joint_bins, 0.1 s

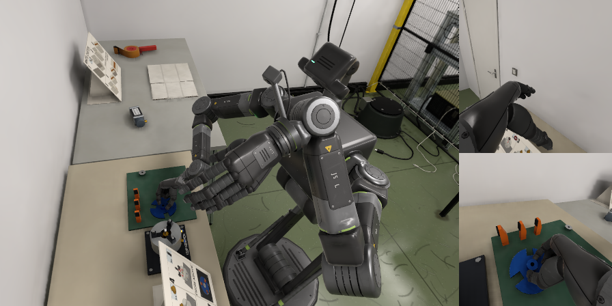R joints 51 49 -82 113 12 -84 140, 475 -230 828, 40 24 -88, 53 -85 0, 13, tips 15 27 124, 15 66 126, 6 44 74, -10 41 65, -21 39 59. L joints 103 37 -40 104 50 -107 97, 498 188 1419, 60 -48 -64, -73 -66 -20, 96, tips 15 12 123, 21 -106 124, 4 -106 125, -13 -107 122, -28 -104 102. Torso joints 324. Base. Camera 653 534 1818, -38 -63 -67, -89 46 7

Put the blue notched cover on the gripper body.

129 129 129 131 130 126 127 0 128 128 128 128 129 128 128 128 127 128 128 127 129 127 127 128 128 128 128 128 128 128 255 128 128 128 128 128 128 128 128 128 128 128 128 128 128 128 128 128 128 128
